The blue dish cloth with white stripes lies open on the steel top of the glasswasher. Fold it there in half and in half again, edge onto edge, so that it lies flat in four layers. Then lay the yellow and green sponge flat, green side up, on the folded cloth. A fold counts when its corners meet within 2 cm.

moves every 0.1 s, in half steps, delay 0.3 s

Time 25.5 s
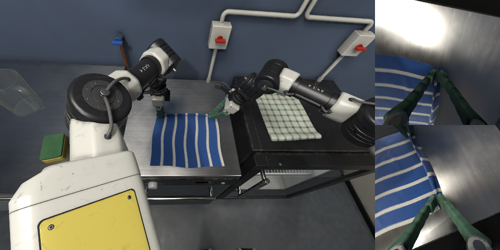C557 R541664370458590511524500597002e624580309 L481665369500600501499499600002e463567301

hold
hold
hold
hold
hold
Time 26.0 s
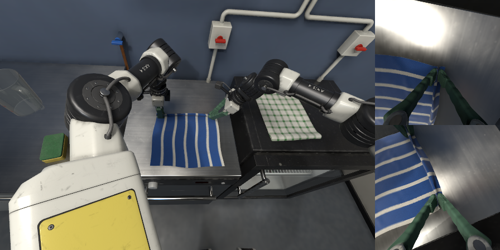C557 R541664370458590511524500597002e624580309 L481665369500600501499499600002e463567301

hold
hold
hold
hold
hold
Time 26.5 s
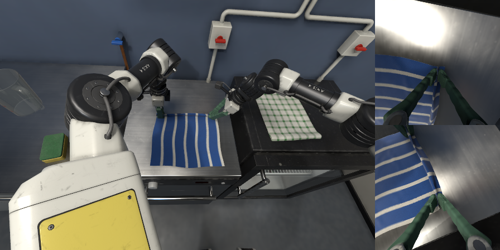C557 R541664370458590511524500597002e624580309 L481665369500600501499499600002e463567301

hold
hold
hold
hold
hold
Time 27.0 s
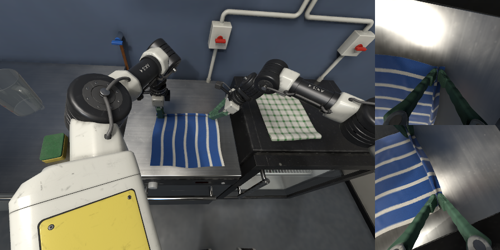C557 R541664370458590511524500597002e624580309 L481665369500600501499499600002e463567301

hold
hold
hold
hold
hold
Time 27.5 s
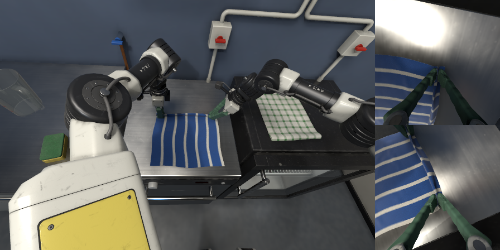C557 R541664370458590511524500597002e624580309 L481665369500600501499499600002e463567301

hold
hold
hold
hold
hold
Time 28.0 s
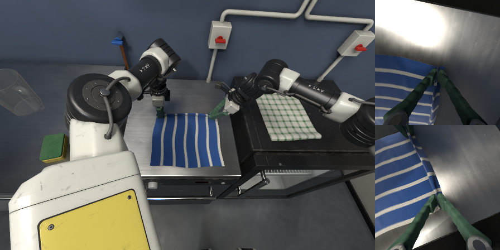C557 R541664370458590511524500597002e624580309 L481665369500600501499499600002e463567301

hold
hold
hold
hold
hold
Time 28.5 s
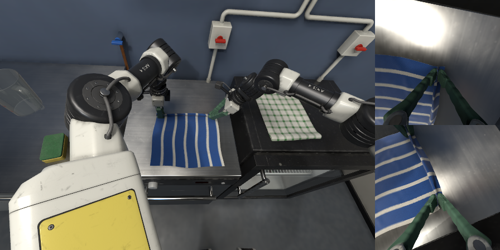C557 R541664370458590511524500597002e624580309 L481665369500600501499499600002e463567301

hold
hold
hold
hold
hold
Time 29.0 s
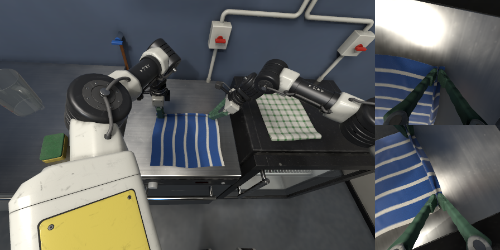C557 R541664370458590511524500597002e624580309 L481665369500600501499499600002e463567301

hold
hold
hold
hold
hold
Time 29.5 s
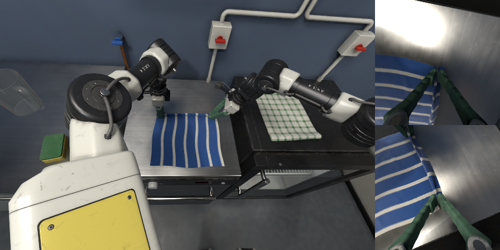C557 R541664370458590511524500597002e624580309 L481665369500600501499499600002e463567301

hold
hold
hold
hold
hold
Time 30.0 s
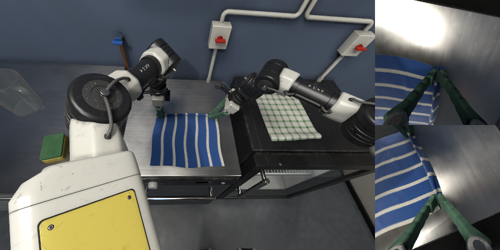C557 R541664370458590511524500597002e624580309 L481665369500600501499499600002e463567301

hold
R498496496 L498496498
R498488492500498500500 L498490496
R498482490502496500500 L498486494502500500500
R500482490502496500500 L500484492
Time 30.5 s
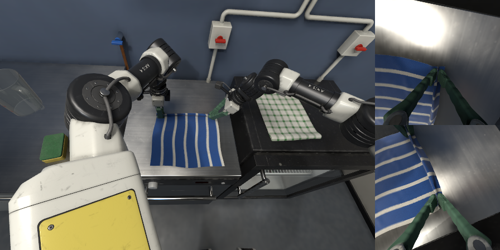C557 R541664370458590510524500597002e624580309 L481665369500600501499499600002e463567301

R500482488502496500500 L500482490502500500500
R500484488502496500500 L500482488502500500500
R500484486502496500500 L500482486502500500500
R498482484502496500500 L500482486504500500500
R498480484504494500500 L500480484
